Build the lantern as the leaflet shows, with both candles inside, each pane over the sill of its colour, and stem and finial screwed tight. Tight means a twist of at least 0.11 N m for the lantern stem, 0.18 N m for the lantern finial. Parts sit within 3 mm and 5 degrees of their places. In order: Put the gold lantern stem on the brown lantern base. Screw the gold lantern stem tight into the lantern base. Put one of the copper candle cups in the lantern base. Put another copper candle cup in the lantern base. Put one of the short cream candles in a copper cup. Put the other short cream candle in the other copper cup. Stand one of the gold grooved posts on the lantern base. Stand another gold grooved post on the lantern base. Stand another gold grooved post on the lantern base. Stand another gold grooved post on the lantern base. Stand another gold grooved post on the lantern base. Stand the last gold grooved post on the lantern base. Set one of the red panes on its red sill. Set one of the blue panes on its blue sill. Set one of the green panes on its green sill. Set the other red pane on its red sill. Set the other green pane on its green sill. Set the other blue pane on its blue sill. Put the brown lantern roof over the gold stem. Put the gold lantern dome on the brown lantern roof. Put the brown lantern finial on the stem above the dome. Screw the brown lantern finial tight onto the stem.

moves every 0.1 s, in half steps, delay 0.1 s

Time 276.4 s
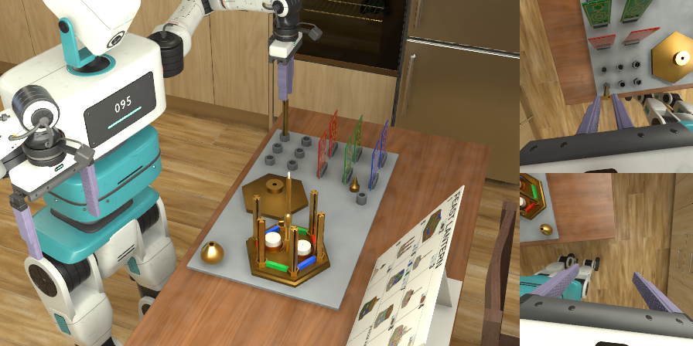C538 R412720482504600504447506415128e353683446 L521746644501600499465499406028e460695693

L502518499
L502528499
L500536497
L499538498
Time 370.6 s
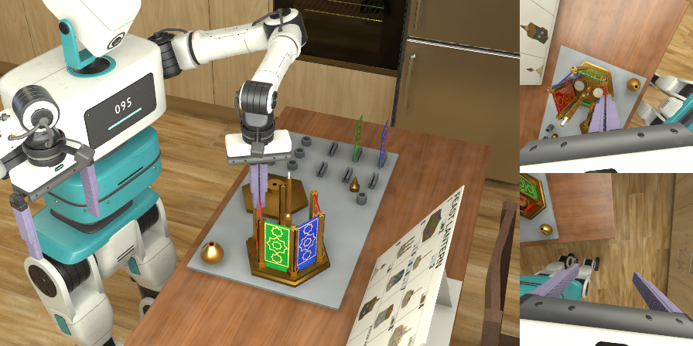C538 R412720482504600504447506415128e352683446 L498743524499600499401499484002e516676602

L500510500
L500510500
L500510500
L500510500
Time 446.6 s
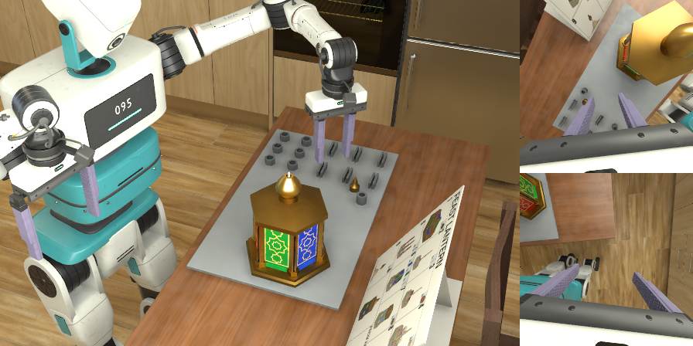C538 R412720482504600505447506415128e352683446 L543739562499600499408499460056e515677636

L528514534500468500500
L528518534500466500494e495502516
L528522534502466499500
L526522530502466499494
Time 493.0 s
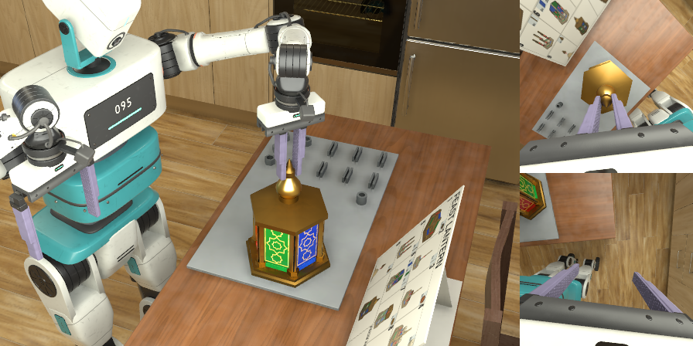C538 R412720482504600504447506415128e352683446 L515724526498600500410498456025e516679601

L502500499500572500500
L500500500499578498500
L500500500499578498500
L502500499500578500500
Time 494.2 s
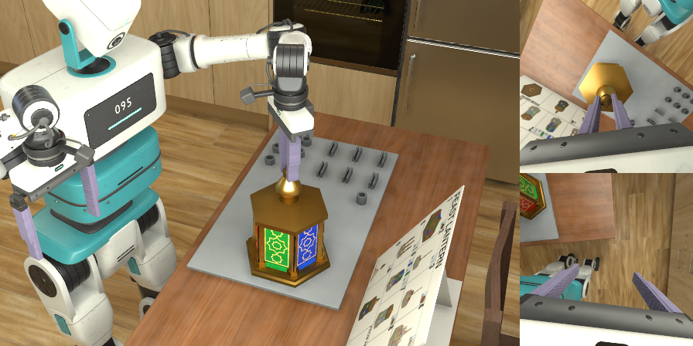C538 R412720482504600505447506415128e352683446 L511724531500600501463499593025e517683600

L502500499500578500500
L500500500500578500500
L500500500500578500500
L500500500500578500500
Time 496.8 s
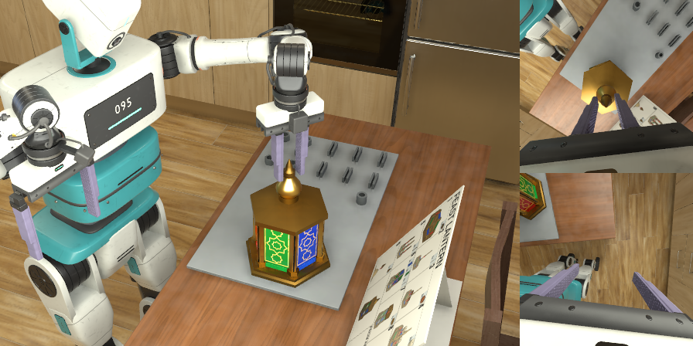C538 R412720482504600504447506415128e352683446 L516724535501600500589499545039e517686600

L500500500500462500500
L500500500500444500500
L500500500500440500500
L500500500500440500500
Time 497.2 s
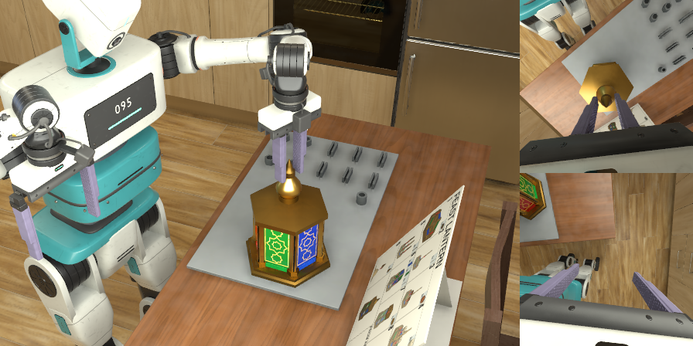C538 R412720482504600504447506415128e352683446 L514724535501600501571499570039e517685600

L500500500500440500500
L500500500500440500500
L500500500500440500500
L498500501500440500500
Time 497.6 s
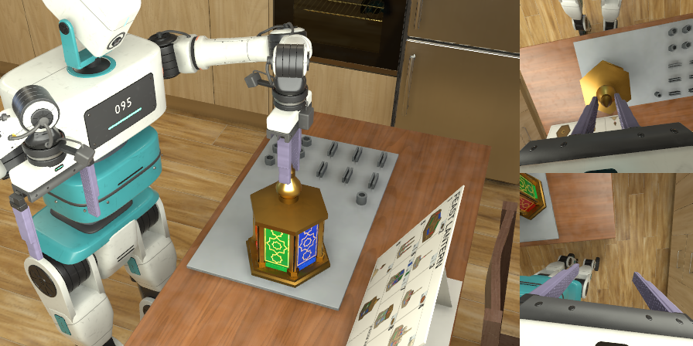C538 R412720482504600504447506415128e352683446 L512724534501600501532499595039e517685600

L498500501500440500500
L501500502500438500500
L503500500500438500500
L500500500500440500500
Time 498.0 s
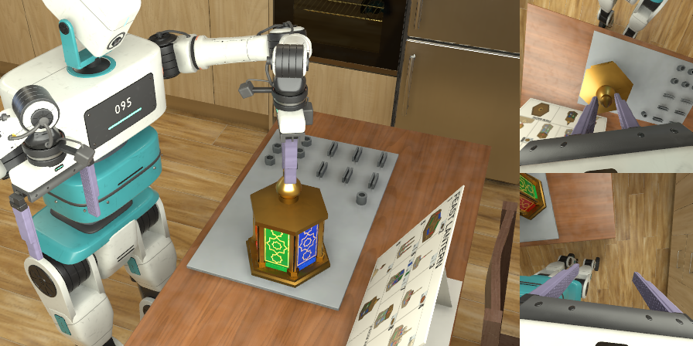C538 R412720482504600504447506415128e352683446 L511724532500600502486498599039e517684600

L499498498500440500500
L500498500500440500500
L498500501500440500500
L498502501500440500500
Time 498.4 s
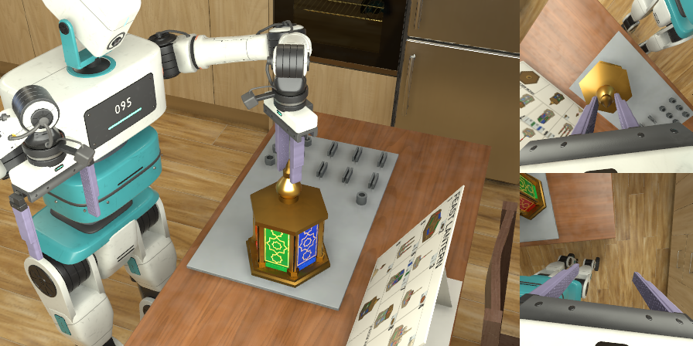C538 R412720482504600504447506415128e352683446 L511724530499600502443498582039e517683600

L500500500500440500500
L502500499500440500500
L500500500500440500500
L500500500500440500500
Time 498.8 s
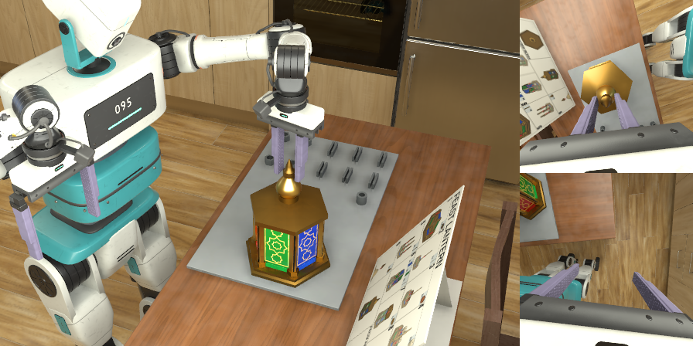C538 R412720482504600504447506415128e352683446 L511724528499600501412498548039e517683600

L500500500500440500500
L500500500500440500500
L500500500500440500500
L500500500500438500500
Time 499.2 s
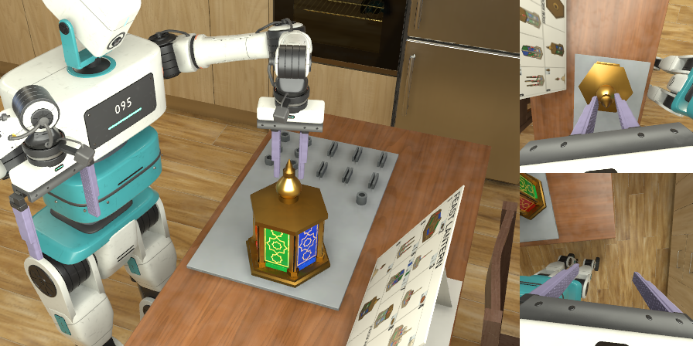C538 R412720482504600504447506415128e352683446 L513724526498600501400498510039e517682600

L498500501500438500500
L498500501500440500500
L500500500502454499500
hold
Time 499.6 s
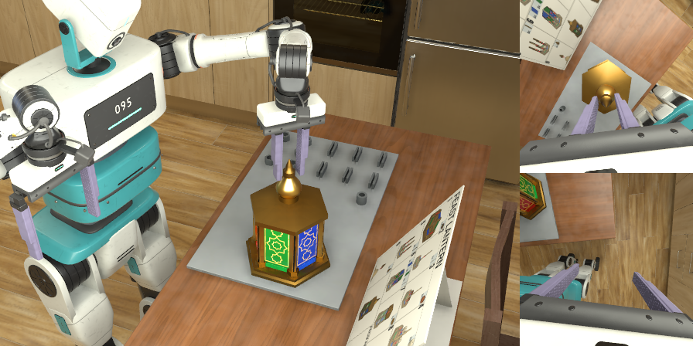C538 R412720482504600504447506415128e352683446 L515724526498600500409498459039e517681600

L500500500500496500500
L500500500
hold
hold
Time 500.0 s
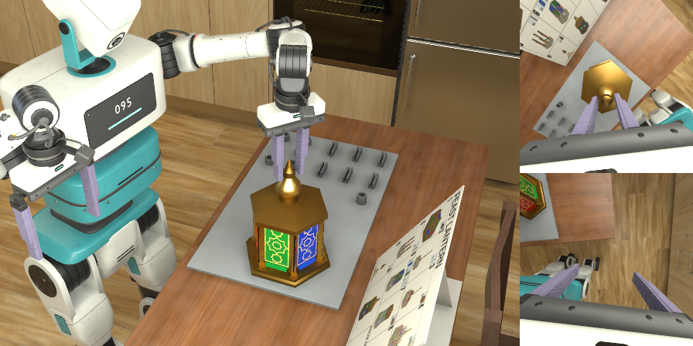C538 R412720482504600504447506415128e352683446 L515724526498600500411499455039e517681600

hold
hold
L500500500500500500497
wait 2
L500500500500500500497
hold
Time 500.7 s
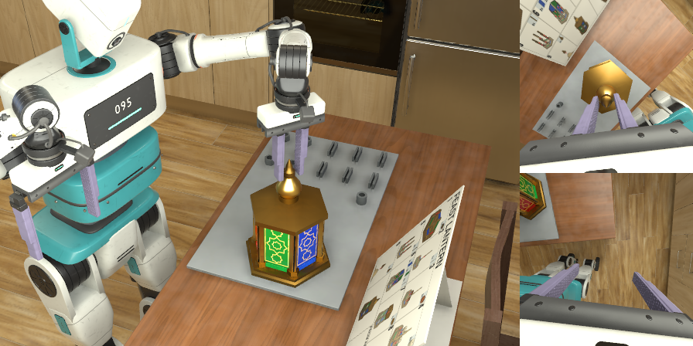C538 R412720482504600504447506415128e352683446 L515724526498600500411499455036e517681600

L500500500500500500497
hold
L500500500500500500497
hold
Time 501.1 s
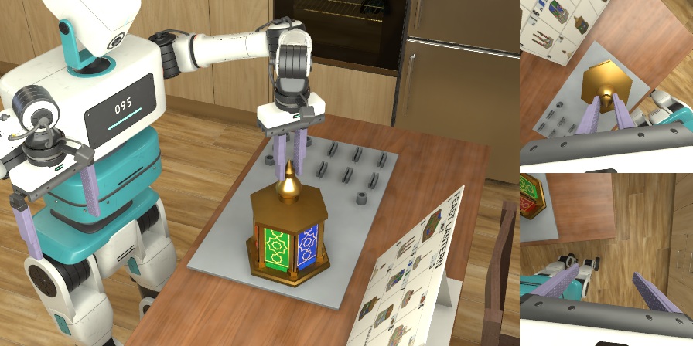C538 R412720482504600504447506415128e352683446 L515724526498600500411499455027e517681600

L500500500500500500497
hold
L500500500500500500497
hold
L500500500500500500497
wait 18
L500500500500518500500
L500500500500550500500
L500500500500572500500
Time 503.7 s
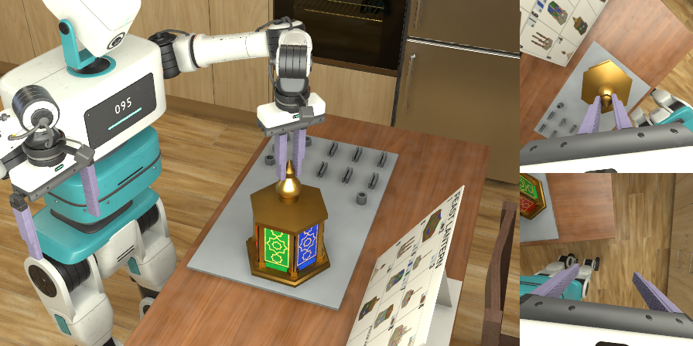C538 R412720482504600504447506415128e352683446 L515724526498600500410499456025e517681600

L500500500500578500500
L500500500500578500500
L500500500498578501500
L500500500498578501500
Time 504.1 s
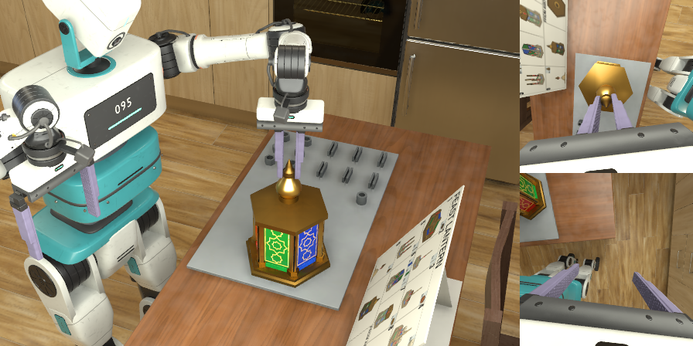C538 R412720482504600504447506415128e352683446 L512724527499600501401499515025e517682600

L500500500500578500500
L500500500500578500500
L500500500500578500500
L500500500500578500500
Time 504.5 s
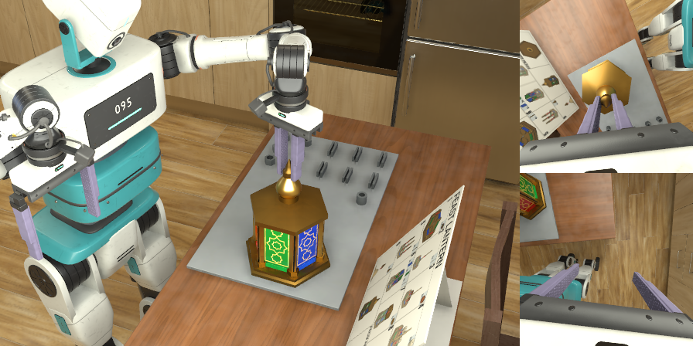C538 R412720482504600505447506415128e352683446 L511724529499600501427499568025e517684600

L500500500500578500500
L500500500500578500500
L500500500500578500500
L500500500500578500500
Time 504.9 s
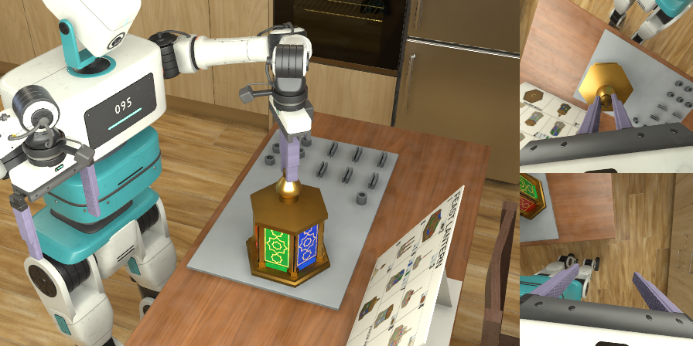C538 R412720482504600505447506415128e352683446 L511724532500600502478499598025e517685599

L500500500500578500500
L500500500500578500500
L500500500500578500500
L500500500500578500500
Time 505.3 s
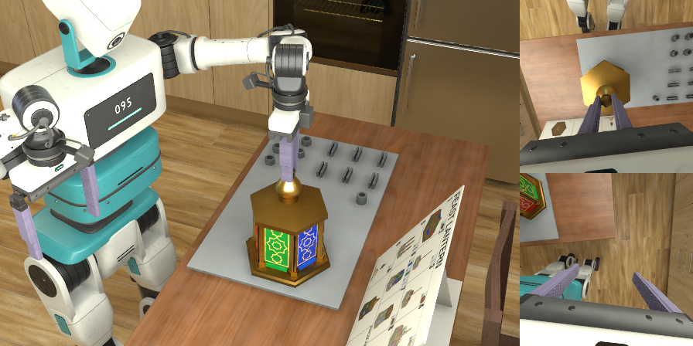C538 R412720482504600505447506415128e352683446 L513724534501600501537499593025e517686600

L500500500500578500500
L500500500501578502500
L500500500501560502500
L500500500500528500500
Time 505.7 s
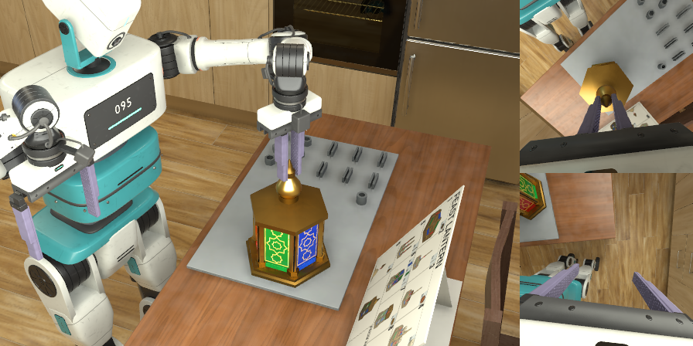C538 R412720482504600505447506415128e352683446 L515724535501600501583499556025e518687599

hold
hold
L500500500500500500514
hold
hold
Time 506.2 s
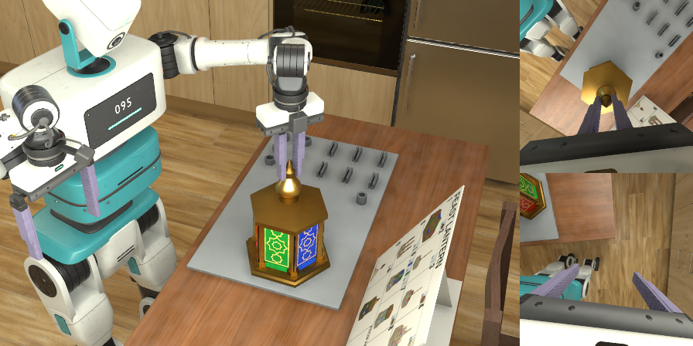C538 R412720482504600505447506415128e352683446 L516724535501600501589499545025e518687599

hold
hold
hold
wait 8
L500500500500486500500
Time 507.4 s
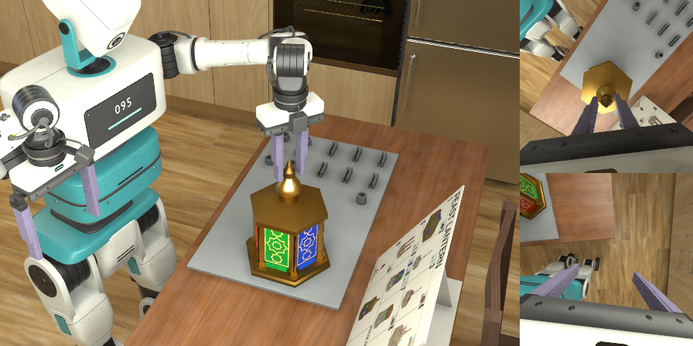C538 R412720482504600504447506415128e352683446 L516724535501600501589499545039e518687599

L500500500500462500500
L500500500500444500500
L500500500500440500500
L500500500500440500500
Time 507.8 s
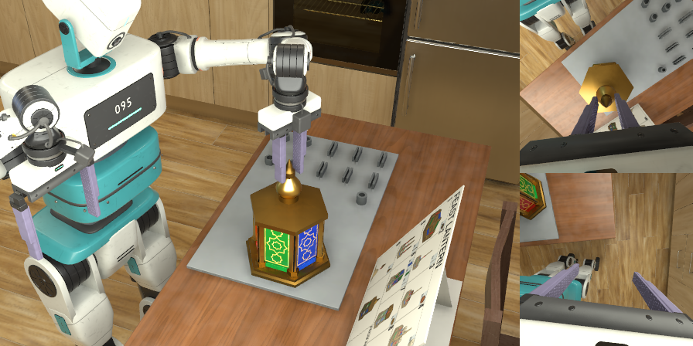C538 R412720482504600504447506415128e352683446 L514724535501600501571499570039e518687599

L500500500500440500500
L500500500500440500500
L500500500500440500500
L500500500500440500500
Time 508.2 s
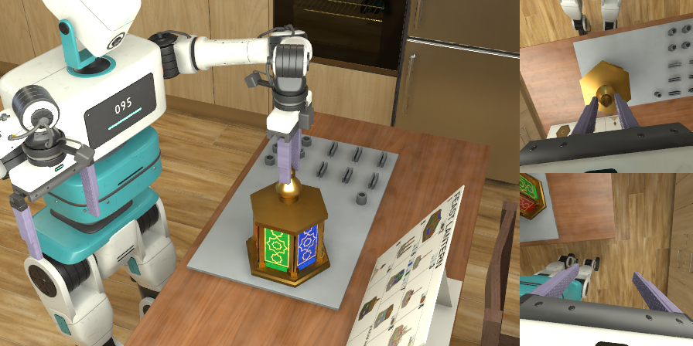C538 R412720482504600504447506415128e352683446 L512724534501600501532498595039e517686599

L500500500500440500500
L498500501500440500500
L498500501500438500500
L500500500500438500500
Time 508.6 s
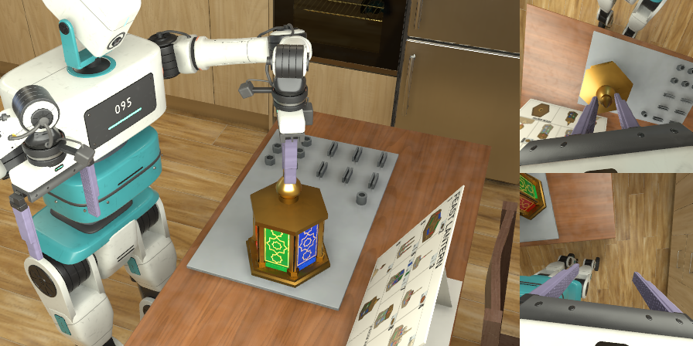C538 R412720482504600504447506415128e352683446 L511724532500600502492498600039e517685599

L502500499500440500500
L500500500500440500500
L500500500500440500500
L500500500500440500500
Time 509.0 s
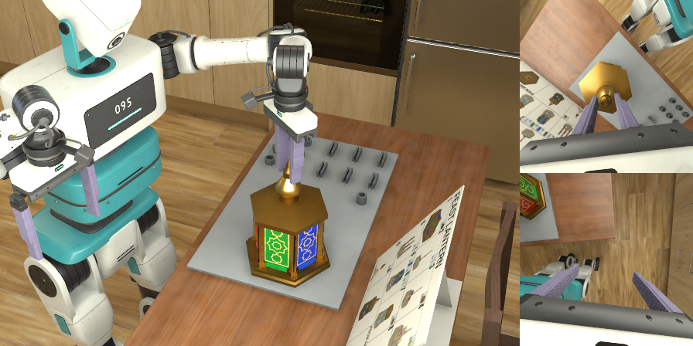C538 R412720482504600504447506415128e352683446 L511724530499600502443498582039e517685599

L500500500500440500500
L500500500500440500500
L500500500500440500500
L500500500500440500500
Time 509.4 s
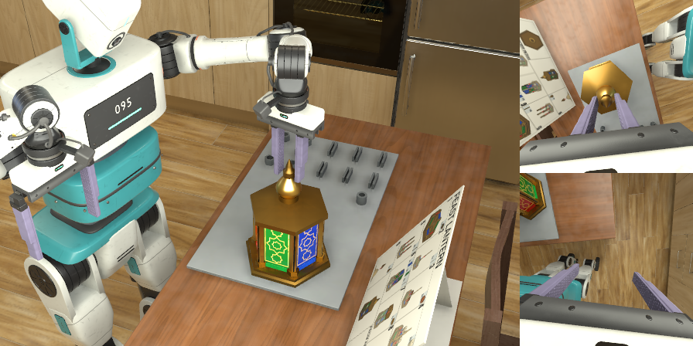C538 R412720482504600504447506415128e352683446 L511724528499600501415498553039e517684599

L500500500500440500500
L501500502500440500500
L500500503500440500500
L498500501499438498500
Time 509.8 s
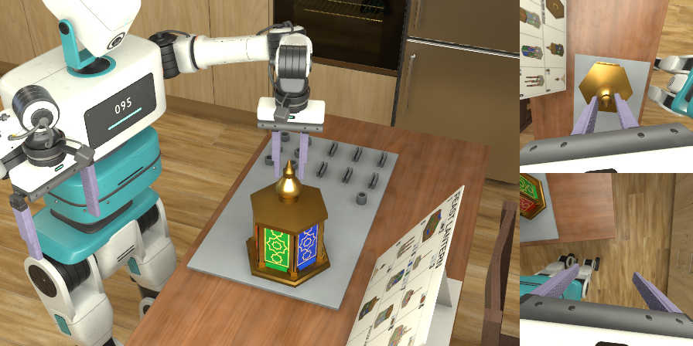C538 R412720482504600504447506415128e352683446 L513724526498600501400498504039e517684599

L499500498502440499500
L499500498500440500500
L500500500500454500500
L501500502500478500500
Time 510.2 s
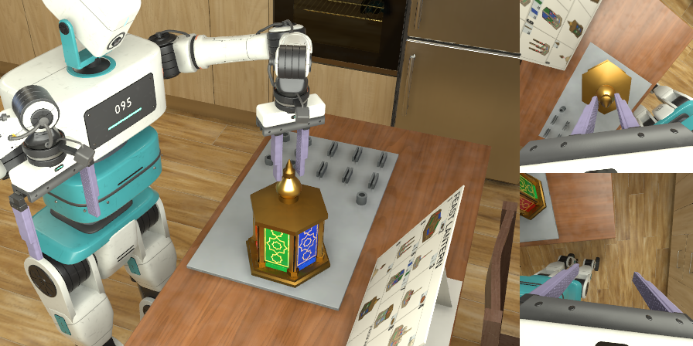C538 R412720482504600505447506415128e352683446 L515724526499600500409499460039e517683600

hold
L500500497
hold
hold
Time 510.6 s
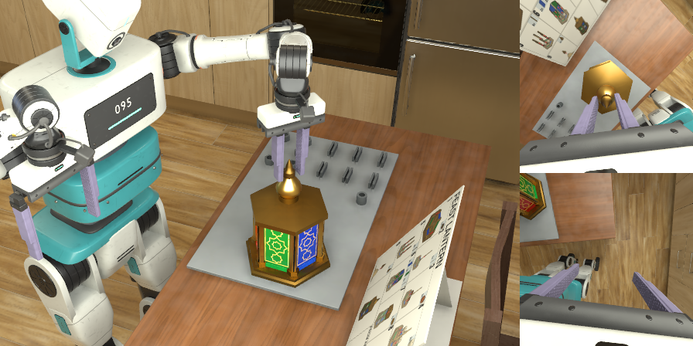C538 R412720482504600504447506415128e352683446 L515724525498600500411499455039e517683600

hold
hold
L500500500500500500497
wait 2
L500500500500500500497
hold
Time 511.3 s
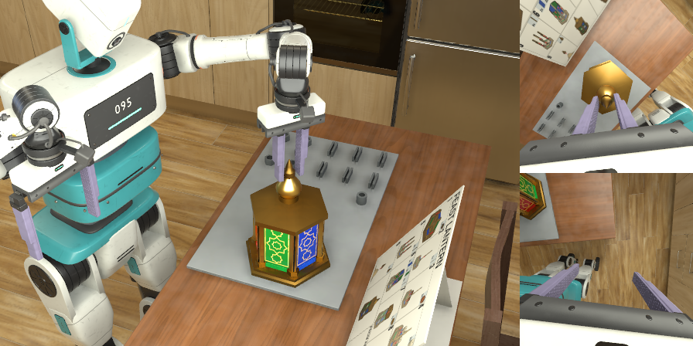C538 R412720482504600504447506415128e352683446 L515724525498600500411499455036e517683600

L500500500500500500497
hold
L500500500500500500497
hold
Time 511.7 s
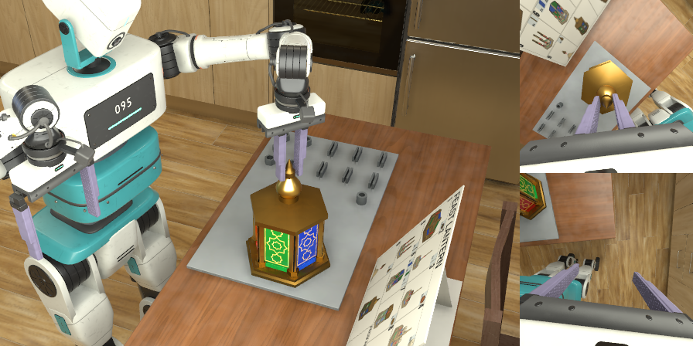C538 R412720482504600504447506415128e352683446 L515724525498600500411499455030e517683600

L500500500500500500497
hold
L500500500500500500497
hold
L500500500500500500497
hold
hold
hold
hold
hold
L500500500500500500497
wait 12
L500500500500518500500
L500500500500550500500
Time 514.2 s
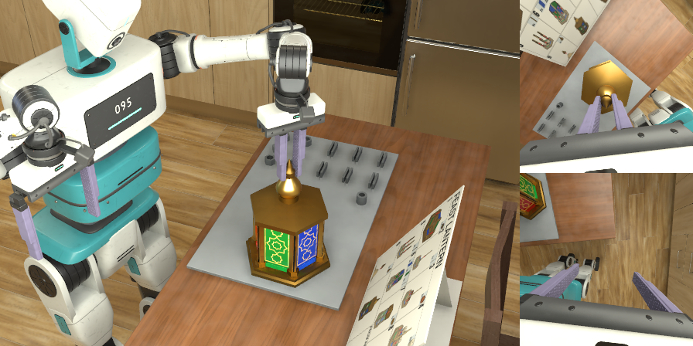C538 R412720482504600504447506415128e352683446 L515724525498600500411499455025e517683600

L500500500500572500500
L500500500500578500500
L498500501500578500500
L498500501500578500500
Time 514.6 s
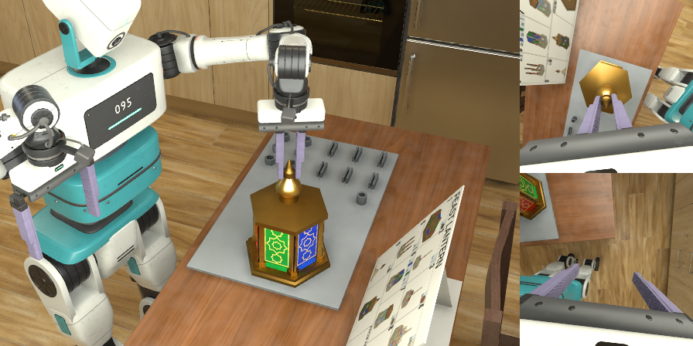C538 R412720482504600504447506415128e352683446 L513724526499600501400499501025e517684599

L500500500500578500500
L500500500500578500500
L500500500500578500500
L500500500500578500500
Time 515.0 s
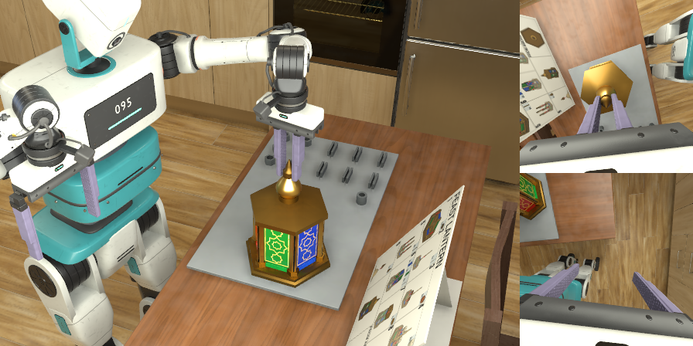C538 R412720482504600504447506415128e352683446 L511724528499600501418499557025e517685599

L498500501501578502500
L498500501501578502500
L500500500500578500500
L498500501500578500500
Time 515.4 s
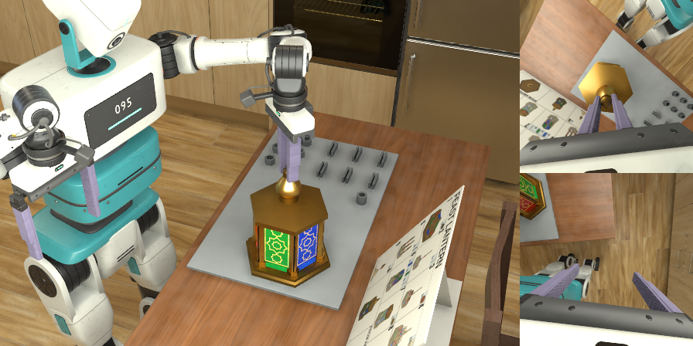C538 R412720482504600505447506415128e352683446 L511724531500600502457498590025e517685599

L498500501501578502500
L500500500501578502500
L500500500500578500500
L500500500500578500500
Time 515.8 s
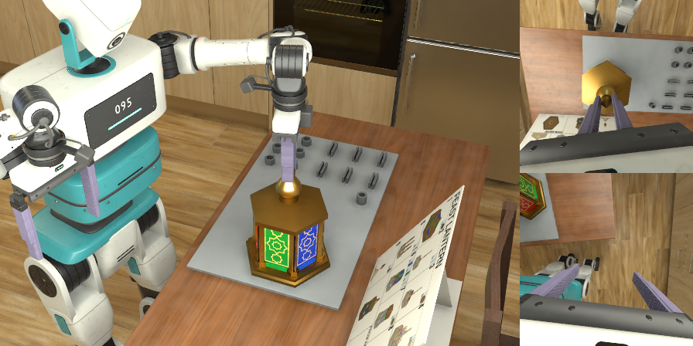C538 R412720482504600505447506415128e352683446 L512724533500600502516498599025e517686599

L500500500500578500500
L500500500500578500500
L501500502500578500500
L500500500501560502500
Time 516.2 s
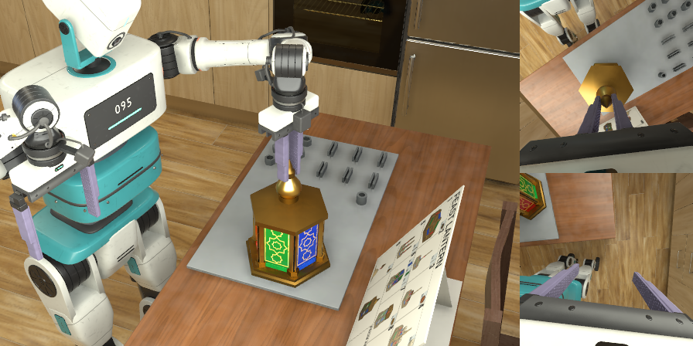C538 R412720482504600505447506415128e352683446 L514724535501600501574498568025e518687599

L498500501501528502500
hold
hold
L500500500500500500514
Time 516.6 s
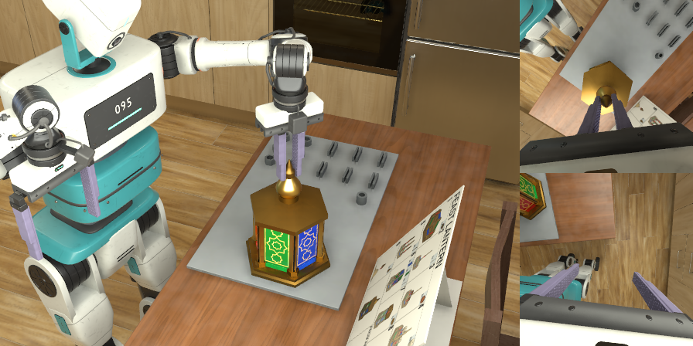C538 R412720482504600505447506415128e352683446 L516724535501600501589498545025e518688599

hold
hold
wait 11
L500498500
L498496501
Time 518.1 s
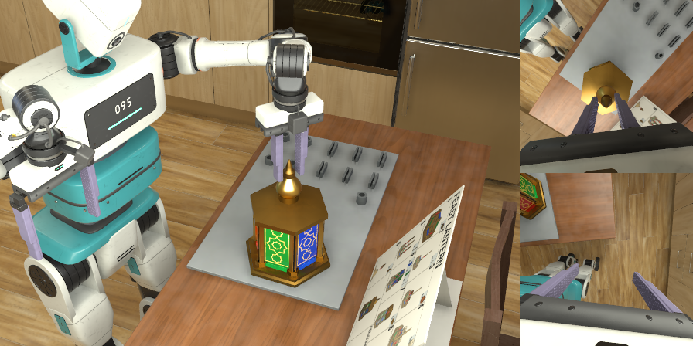C538 R412720482504600504447506415128e352683446 L516724535501600501589498545039e518688599

hold
hold
Le499494506
hold
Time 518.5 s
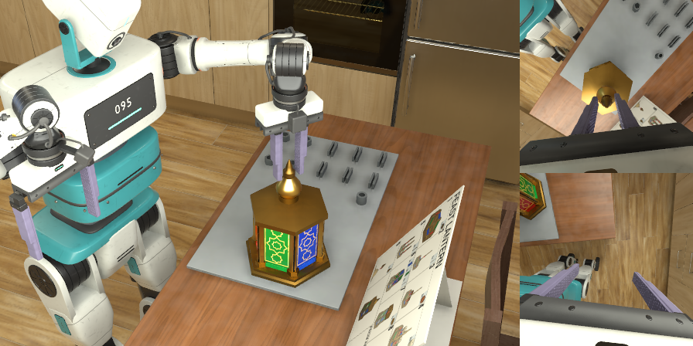C538 R412720482504600504447506415128e352683446 L515724535501600501589498545039e518687599

hold
L500500500500500500497
hold
hold
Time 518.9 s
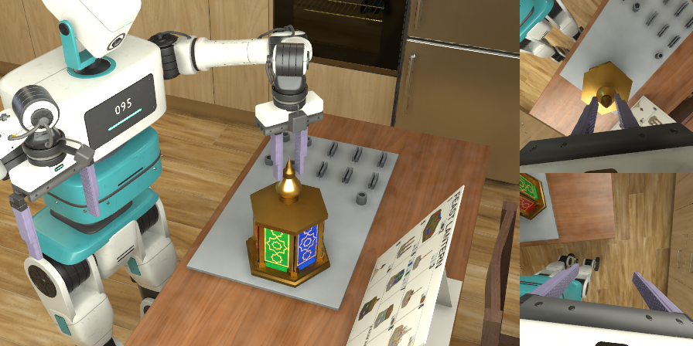C538 R412720482504600504447506415128e352683446 L516724535501600501589498545039e518687600

L500500500500500500497
hold
L500500500500500500497
hold
